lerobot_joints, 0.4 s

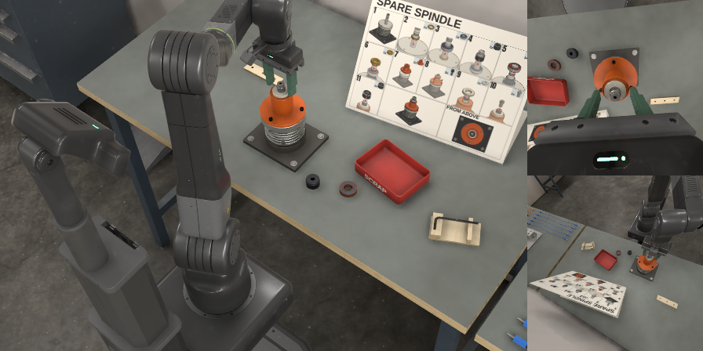R joints -26 18 88 0 75 27, 465 128 198, 0 -1 -100, 0 100 -1, 54. Torso joints 421. Base. Camera -405 -671 1349, 43 45 -78, 64 -77 -9
{"j1.pos": -26.4, "j2.pos": 17.9, "j3.pos": 87.6, "j4.pos": -0.3, "j5.pos": 74.6, "j6.pos": 26.7, "grip.pos": 49, "t1.pos": 421.0, "forward.pos": 0.0, "left.pos": 0.0, "turn_left.pos": 0.0}

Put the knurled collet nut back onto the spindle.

{"j1.pos": -23.5, "j2.pos": 13.0, "j3.pos": 86.7, "j4.pos": -0.3, "j5.pos": 80.2, "j6.pos": 23.7, "grip.pos": 49, "t1.pos": 421.0, "forward.pos": -0.1, "left.pos": 0.0, "turn_left.pos": 0.0}
